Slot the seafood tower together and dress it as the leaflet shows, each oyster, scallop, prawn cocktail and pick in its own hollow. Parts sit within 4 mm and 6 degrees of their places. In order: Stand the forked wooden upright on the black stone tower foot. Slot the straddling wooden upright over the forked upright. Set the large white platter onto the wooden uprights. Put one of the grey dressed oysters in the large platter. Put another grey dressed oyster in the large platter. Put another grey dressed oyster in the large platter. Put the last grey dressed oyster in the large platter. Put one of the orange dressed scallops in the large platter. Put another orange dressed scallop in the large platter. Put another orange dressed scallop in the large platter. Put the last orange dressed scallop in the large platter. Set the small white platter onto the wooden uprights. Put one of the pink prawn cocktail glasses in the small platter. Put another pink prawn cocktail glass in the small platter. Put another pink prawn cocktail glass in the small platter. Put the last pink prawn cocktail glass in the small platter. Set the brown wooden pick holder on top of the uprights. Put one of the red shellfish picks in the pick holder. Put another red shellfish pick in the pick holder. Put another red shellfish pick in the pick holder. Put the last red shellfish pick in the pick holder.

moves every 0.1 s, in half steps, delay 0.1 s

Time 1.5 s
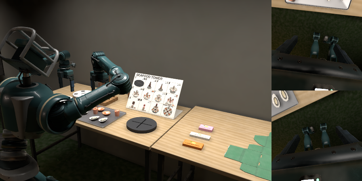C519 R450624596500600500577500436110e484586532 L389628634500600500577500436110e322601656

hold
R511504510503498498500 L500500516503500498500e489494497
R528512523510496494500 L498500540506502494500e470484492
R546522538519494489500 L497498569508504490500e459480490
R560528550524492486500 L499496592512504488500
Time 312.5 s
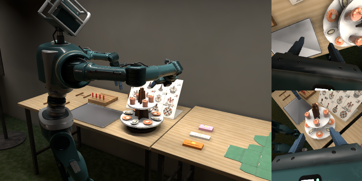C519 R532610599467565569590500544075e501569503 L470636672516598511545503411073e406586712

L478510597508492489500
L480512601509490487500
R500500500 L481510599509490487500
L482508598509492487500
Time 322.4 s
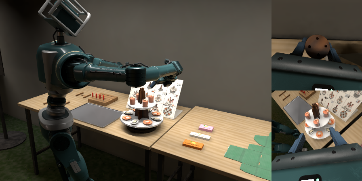C519 R532610599467565569590500544075e501569503 L494657781549570552573500432058e411596707

L488484482
L476470461500502500500
L462458446500504500500
L459454434500506500500
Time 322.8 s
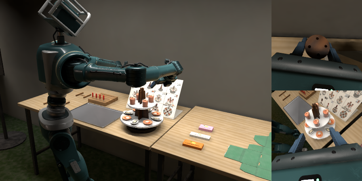C519 R532610599467565569590500544075e501569503 L490653775549570552573500431058e403594711

L455450432500506500500
L454446433498506499500
L454446433497508500500
L457446430499508502500
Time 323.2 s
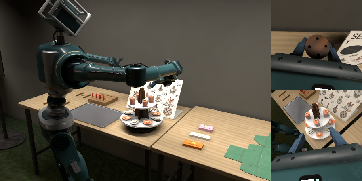C519 R532610599467565569590500544075e501569503 L480642761552570549570499428058e383587716

L464446423500508500500
L471446416500508500500
L489456411500510500500
L507466407500516500500e490484500
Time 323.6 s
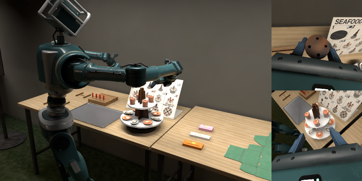C519 R532610599467565569590500544075e501569503 L473631744554570546565500424058e370582716

L524472404500518500500
L533474401500518500500
L533480401500518500500
L529480403500518500500
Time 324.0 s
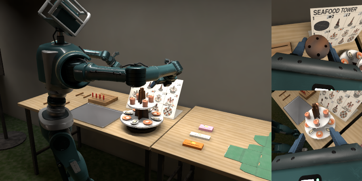C519 R532610599467565569590500544075e501569503 L478625723560570539555500416058e371580716

L528478405500518500500
L531478404499516502500
L533478401499516502500
L536478398500518500500e564504496
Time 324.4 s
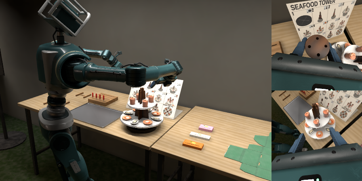C519 R532610599467565569590500544075e501569503 L484620702564570531544500410058e380582717

L532478403500518500500
L529480403500518500500
L530486409498516499500
L535490412498516499500e572502485
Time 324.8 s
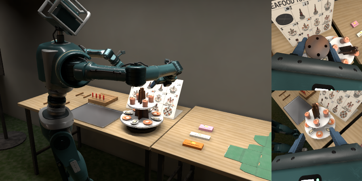C519 R532610599467565569590500544075e501568503 L491616681567570522532500405058e394584715

L536492425500514500500
L531494439500510500500
L530492448500508500500
L528496454500506500500
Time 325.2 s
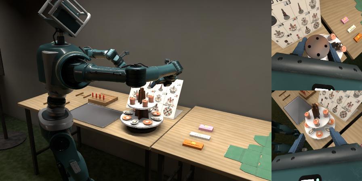C519 R532609599467565569590500543075e501570503 L498615665569570516523500403058e408585712

L529500452500506500500
L530504450500508500500
L529504452500508500500
L531504453498506499500
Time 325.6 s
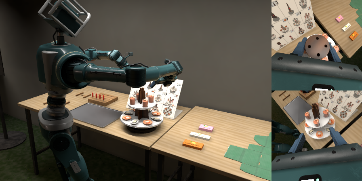C519 R532610599467565569590500543075e501570503 L505615654570571512518500402058e419586707

L532504454500506497500e540500472
L534506453501508498500
L529508462500506500500
L523510475
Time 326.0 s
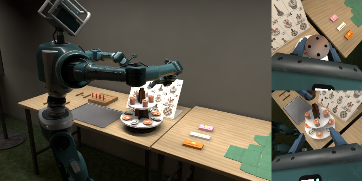C519 R532610599467565569590500544075e501569503 L512616645571570509513500401058e428586700

R500500500 L518508486
L511506491
L505504496
hold
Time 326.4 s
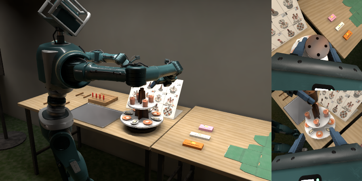C519 R532610599467565569590500544075e501569503 L515618641571570509512500401058e431588697

hold
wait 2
L500502500
L499508502
L499514502
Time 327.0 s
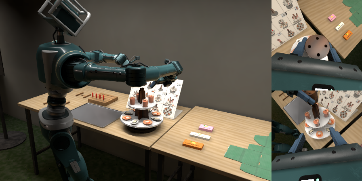C519 R532610599467565569590500544075e501569503 L515618642571570509512500401058e432588697

L499516502
L500516500
L502516501
L500512500
